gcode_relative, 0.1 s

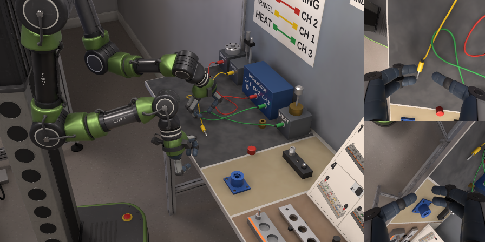R 419 -237 71, 41 26 -87, 36 83 42, 26, tips 0 -22 130, 12 21 130, -12 21 130. L 494 17 60, 0 0 -100, 93 36 0, 26, tips 0 22 130, 12 -21 131, -12 -21 130. Base. Camera 321 -1239 989, 6 80 -60, 100 -9 -2

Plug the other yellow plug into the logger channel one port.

T1 G91 G1 X0.0 Y0.0 Z0.0 A0.0 B0.0 C0.0 S26.4
T2 G91 G1 X-1.6 Y-2.0 Z-4.7 A0.0 B0.2 C-1.4 S26.4
